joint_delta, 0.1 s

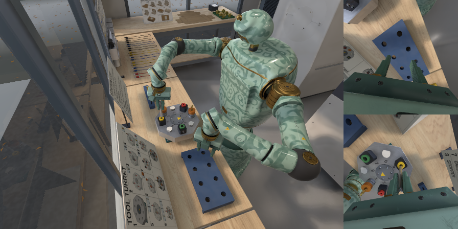R joints 111 6 -96 67 136 -109 26, 562 -7 1001, 1 0 -100, 94 -35 0, 11. L joints 97 64 -82 121 130 -116 -39, 431 286 959, 1 0 -100, -71 70 -1, 52. Torso joints 270. Base. Camera 674 628 1621, -18 -66 -73, -96 29 -3

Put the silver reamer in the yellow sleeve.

R492498499496491505495489 B500500500
